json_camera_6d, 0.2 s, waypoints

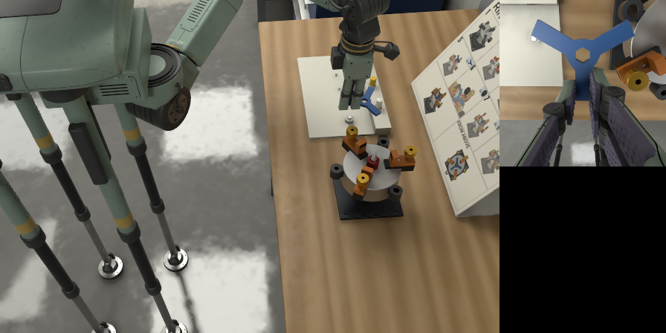R 215 -147 1155, 4 61 79, 5 79 -61, 13. Base. Camera 1009, -4 -61 -79
{"arm": {"position": [0.215, -0.147, 1.155], "rotation": [0.998, -0.062, -0.001, 0.048, 0.789, -0.612], "gripper": 0.013}, "base": [0.000, 0.000, 0.000]}

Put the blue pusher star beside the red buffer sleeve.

{"arm": {"position": [0.220, -0.079, 1.090], "rotation": [0.998, -0.062, -0.003, 0.047, 0.787, -0.615], "gripper": 0.007}, "base": [0.000, 0.000, 0.000]}
